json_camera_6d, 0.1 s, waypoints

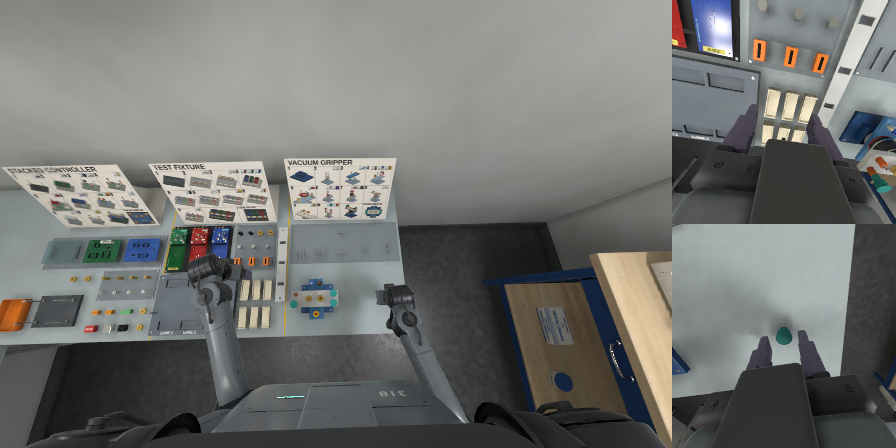R 193 290 889, 0 31 95, 100 -3 1, 39. L -353 187 808, 0 31 95, 100 -3 1, 71. Base. Camera 981, 0 -31 -95
{"right": {"position": [0.193, 0.290, 0.889], "rotation": [-0.031, -0.950, 0.312, 1.000, -0.029, 0.012], "gripper": 0.039}, "left": {"position": [-0.353, 0.187, 0.808], "rotation": [-0.031, -0.950, 0.312, 1.000, -0.030, 0.008], "gripper": 0.071}, "base": [0.000, 0.000, 0.000]}

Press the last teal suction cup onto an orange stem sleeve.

{"right": {"position": [0.193, 0.297, 0.908], "rotation": [-0.039, -0.948, 0.315, 0.999, -0.037, 0.011], "gripper": 0.039}, "left": {"position": [-0.353, 0.187, 0.808], "rotation": [-0.025, -0.948, 0.316, 1.000, -0.025, 0.003], "gripper": 0.071}, "base": [0.000, 0.000, 0.000]}
